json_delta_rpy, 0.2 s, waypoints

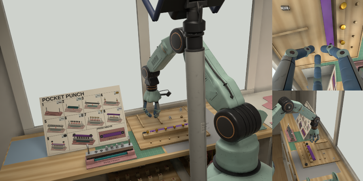R 549 34 95, -1 0 -100, -59 81 0, 19, tips 0 -17 147, 15 9 146, -15 9 147. Base. Camera -601 646 787, 84 -38 -38, -44 -90 -7

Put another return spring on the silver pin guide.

{"arm": {"position": {"x": 19.2, "y": -48.9, "z": -3.4}, "rotation": {"roll": 0.0, "pitch": -0.5, "yaw": -0.5}, "thumb": {"thumb_x": 0.0, "thumb_y": -0.1, "thumb_z": 0.0}, "index": {"index_x": -0.2, "index_y": 0.2, "index_z": 0.0}, "middle": {"middle_x": 0.3, "middle_y": 0.1, "middle_z": 0.0}}, "base": {"forward": 0.2, "left": -0.2, "turn_left": 0.0}}
